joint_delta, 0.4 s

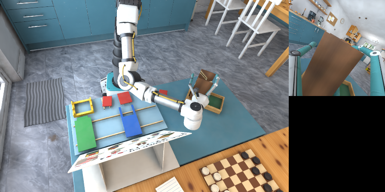R joints -1 43 36 78 129 -93 10, 488 -459 881, 52 86 1, 86 -52 0, 126, tips 0 -87 200, 53 31 200, -52 31 200. Torso joints 296. Base. Camera 30 -1106 1572, 10 61 -78, 99 -7 7

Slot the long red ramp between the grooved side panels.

R505513507492507493509501t500500500i500500500m499500500 B500500500
